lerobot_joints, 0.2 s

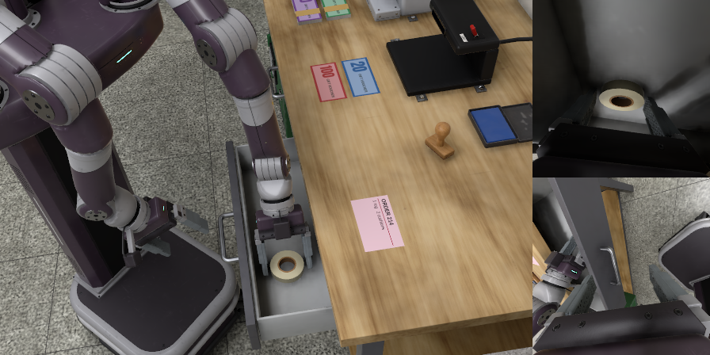R joints -10 50 60 86 145 45 83, 339 -51 812, 28 46 -84, -60 -61 -53, 94. L joints -7 85 31 54 -51 -23 15, 507 63 714, 36 -36 -86, 70 71 0, 83. Torso joints 831. Camera 964 -440 1771, -46 48 -75, 79 61 -9
{"right_j1.pos": -9.6, "right_j2.pos": 49.8, "right_j3.pos": 59.9, "right_j4.pos": 86.4, "right_j5.pos": 145.1, "right_j6.pos": 44.6, "right_j7.pos": 83.4, "right_grip.pos": 100, "left_j1.pos": -7.3, "left_j2.pos": 85.2, "left_j3.pos": 30.6, "left_j4.pos": 54.2, "left_j5.pos": -50.7, "left_j6.pos": -23.4, "left_j7.pos": 14.7, "left_grip.pos": 88, "t1.pos": 831.4}

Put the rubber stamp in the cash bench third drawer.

{"right_j1.pos": -9.6, "right_j2.pos": 49.8, "right_j3.pos": 60.0, "right_j4.pos": 86.4, "right_j5.pos": 145.1, "right_j6.pos": 44.7, "right_j7.pos": 83.3, "right_grip.pos": 100, "left_j1.pos": -7.4, "left_j2.pos": 79.1, "left_j3.pos": 33.4, "left_j4.pos": 58.2, "left_j5.pos": -49.2, "left_j6.pos": -23.8, "left_j7.pos": 13.2, "left_grip.pos": 88, "t1.pos": 831.5}
